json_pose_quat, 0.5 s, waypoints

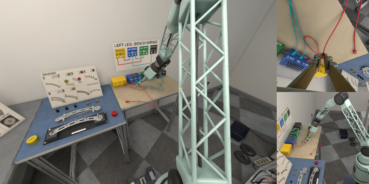R 820 -191 93, 46 38 -80, -62 79 2, 13. Base. Camera 59 173 614, 73 -34 -59, -42 -91 0
{"arm": {"position": [0.820, -0.191, 0.093], "rotation": [0.293, -0.306, 0.899, 0.113], "gripper": 0.013}, "base": [0.000, 0.000, 0.000]}

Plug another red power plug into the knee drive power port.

{"arm": {"position": [0.908, -0.362, 0.074], "rotation": [0.318, -0.069, 0.945, 0.022], "gripper": 0.000}}
